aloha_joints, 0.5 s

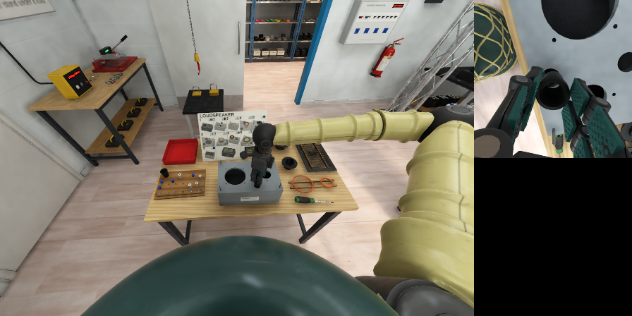R joints 97 50 75 132 -93 -81 22, 532 -139 205, 0 0 -100, 86 -51 0, 36. Torso joints 756. Base. Head -5 48. Camera 129 -7 783, 67 -6 -74, -9 -100 0
[1.694, 0.880, 1.318, 2.312, -1.623, -1.405, 0.386, 0.32, 0.756, 0.000, 0.000, 0.000, -0.087, 0.838]

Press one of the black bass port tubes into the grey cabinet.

[1.666, 0.880, 1.286, 2.311, -1.673, -1.377, 0.393, 0.00, 0.753, 0.000, 0.000, 0.000, -0.086, 0.838]
